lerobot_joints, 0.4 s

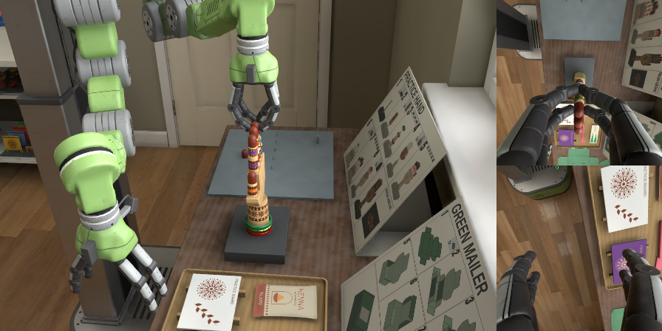R joints 72 -16 61 72 108 162 47, 200 -564 135, 0 1 -100, 98 -20 -1, 126, tips 18 -74 147, 18 74 147, -18 74 147, -18 -74 147. L joints -53 27 68 20 114 155 -14, 401 -228 285, 0 0 -100, 100 0 0, 0, tips 19 4 146, 18 -7 146, -18 -14 146, -18 14 146. Torso joints 670. Base. Camera 533 -1164 771, -14 84 -53, 99 13 -5
{"right_j1.pos": 71.9, "right_j2.pos": -15.9, "right_j3.pos": 60.7, "right_j4.pos": 72.3, "right_j5.pos": 107.6, "right_j6.pos": 162.0, "right_j7.pos": 47.3, "right_grip.pos": 100, "right_thumb_x.pos": 18.4, "right_thumb_y.pos": -73.8, "right_thumb_z.pos": 146.7, "right_index_x.pos": 18.4, "right_index_y.pos": 73.7, "right_index_z.pos": 146.7, "right_middle_x.pos": -18.4, "right_middle_y.pos": 73.7, "right_middle_z.pos": 146.7, "right_ring_x.pos": -18.4, "right_ring_y.pos": -73.7, "right_ring_z.pos": 146.7, "left_j1.pos": -52.9, "left_j2.pos": 26.9, "left_j3.pos": 68.4, "left_j4.pos": 20.4, "left_j5.pos": 113.8, "left_j6.pos": 155.2, "left_j7.pos": -13.5, "left_grip.pos": 0, "left_thumb_x.pos": 18.7, "left_thumb_y.pos": 4.0, "left_thumb_z.pos": 145.9, "left_index_x.pos": 18.4, "left_index_y.pos": -6.6, "left_index_z.pos": 146.0, "left_middle_x.pos": -18.4, "left_middle_y.pos": -14.1, "left_middle_z.pos": 146.1, "left_ring_x.pos": -18.4, "left_ring_y.pos": 13.8, "left_ring_z.pos": 145.8, "t1.pos": 669.8, "forward.pos": 0.0, "left.pos": 0.0, "turn_left.pos": 0.0}

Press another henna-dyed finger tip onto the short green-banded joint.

{"right_j1.pos": 71.9, "right_j2.pos": -15.5, "right_j3.pos": 60.0, "right_j4.pos": 72.6, "right_j5.pos": 107.8, "right_j6.pos": 161.7, "right_j7.pos": 47.6, "right_grip.pos": 100, "right_thumb_x.pos": 18.4, "right_thumb_y.pos": -73.8, "right_thumb_z.pos": 146.7, "right_index_x.pos": 18.4, "right_index_y.pos": 73.6, "right_index_z.pos": 146.7, "right_middle_x.pos": -18.4, "right_middle_y.pos": 73.6, "right_middle_z.pos": 146.7, "right_ring_x.pos": -18.4, "right_ring_y.pos": -73.6, "right_ring_z.pos": 146.7, "left_j1.pos": -52.9, "left_j2.pos": 26.0, "left_j3.pos": 68.4, "left_j4.pos": 20.0, "left_j5.pos": 116.4, "left_j6.pos": 152.2, "left_j7.pos": -10.9, "left_grip.pos": 0, "left_thumb_x.pos": 18.7, "left_thumb_y.pos": -6.8, "left_thumb_z.pos": 140.1, "left_index_x.pos": 18.4, "left_index_y.pos": 9.8, "left_index_z.pos": 137.9, "left_middle_x.pos": -18.4, "left_middle_y.pos": 4.0, "left_middle_z.pos": 138.1, "left_ring_x.pos": -18.4, "left_ring_y.pos": -3.2, "left_ring_z.pos": 139.0, "t1.pos": 671.3, "forward.pos": 0.0, "left.pos": 0.0, "turn_left.pos": 0.0}
